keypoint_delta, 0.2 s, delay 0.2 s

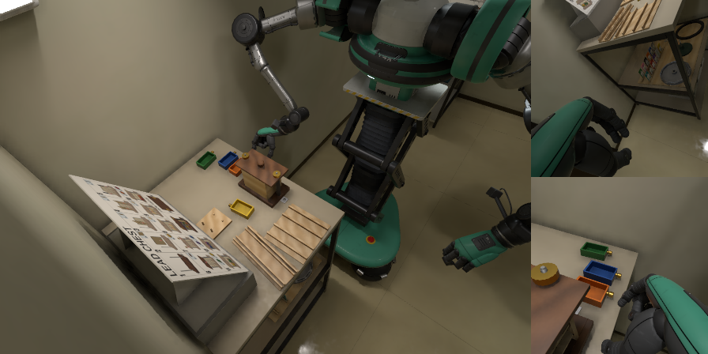R -93 818 776, -30 88 -36, -76 1 65, 34, tips 15 13 124, 15 80 126, 6 43 75, -10 40 66, -21 39 59. L 457 827 336, 0 100 0, 98 0 18, 13, tips 15 -33 124, 24 -61 125, 7 -61 125, -10 -40 66, -21 -39 60. Base. Camera 1672, -7 78 63, 100 9 0

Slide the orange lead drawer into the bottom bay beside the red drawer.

R457499514495499503502498497t500500500i500500500m500500500r500500500l500500500 L500500500t500500500i501499500m500500500r500500500l500500500 B500500500
